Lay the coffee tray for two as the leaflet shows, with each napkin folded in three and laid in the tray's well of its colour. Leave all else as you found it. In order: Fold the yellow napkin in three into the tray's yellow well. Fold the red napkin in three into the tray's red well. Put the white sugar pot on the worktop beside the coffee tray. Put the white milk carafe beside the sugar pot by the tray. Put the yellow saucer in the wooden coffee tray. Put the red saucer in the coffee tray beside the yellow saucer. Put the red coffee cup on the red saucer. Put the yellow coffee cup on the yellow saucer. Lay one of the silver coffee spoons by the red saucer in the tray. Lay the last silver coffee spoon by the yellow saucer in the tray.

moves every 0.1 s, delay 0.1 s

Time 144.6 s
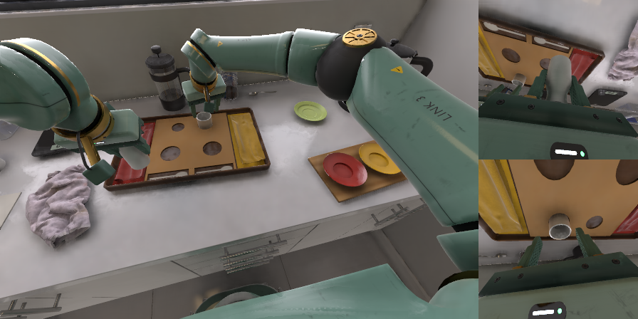C552 R470592369485594531410500457066e540531316 L440575312492592538402500480043e382509258 E488552

R520484473493513498500
R520489474493514498500e517490501
R520492474493514498500e517493501
R519493475493515499497e515492500
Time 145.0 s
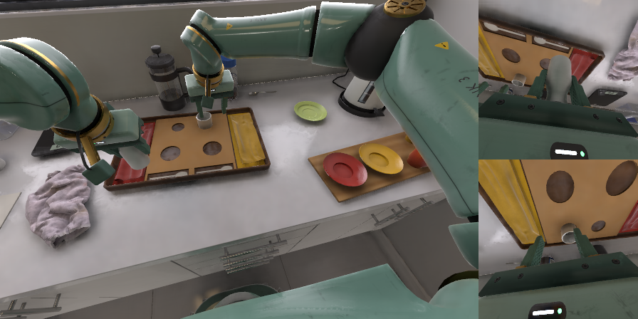C552 R479585358493597525403500474058e548523316 L440575312492592538402500480043e382509258 E488552

R518495475493515499507
R517496476493513499500
R514498481494510499500
R510499487496507499500
